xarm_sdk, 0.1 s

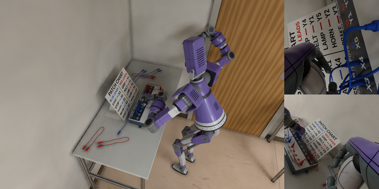R 291 -377 419, 16 21 -96, 58 77 27, 10, tips 17 29 106, 18 65 108, 6 43 74, -10 40 66. L 447 237 124, 42 74 -52, -87 49 -1, 11, tips 18 -28 106, 18 -65 108, 6 -43 74, -10 -40 66. Base. Camera -306 1232 1466, 42 -57 -70, -81 -59 -1
right.set_servo_cartesian([291.0, -376.8, 419.4, 164.5, 0.1, 142.8])
right.set_gripper_position(90)
right.move_thumb(17.5, 29.1, 106.0)
right.move_index(17.7, 65.2, 108.1)
right.move_middle(5.9, 43.2, 74.2)
right.move_ring(-9.8, 40.3, 65.9)
left.set_servo_cartesian([446.6, 236.7, 123.6, -179.4, 58.5, -119.0])
left.set_gripper_position(97)
left.move_thumb(17.5, -28.4, 106.2)
left.move_index(17.6, -65.4, 107.6)
left.move_middle(6.5, -43.4, 74.3)
left.move_ring(-10.0, -40.3, 65.9)
base.move(0.0, 0.0, 0.0)

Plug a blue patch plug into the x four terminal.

right.set_servo_cartesian([291.1, -377.0, 419.1, 164.6, 0.1, 142.8])
right.set_gripper_position(94)
right.move_thumb(17.5, 29.0, 106.0)
right.move_index(17.4, 65.8, 107.9)
right.move_middle(5.8, 43.5, 73.7)
right.move_ring(-9.9, 40.6, 65.2)
left.set_servo_cartesian([443.8, 246.9, 109.7, -180.0, 55.8, -118.1])
left.set_gripper_position(94)
left.move_index(17.9, -65.7, 107.8)
left.move_middle(6.5, -43.4, 74.0)
left.move_ring(-10.0, -40.2, 66.0)
base.move(0.1, -0.1, 0.0)
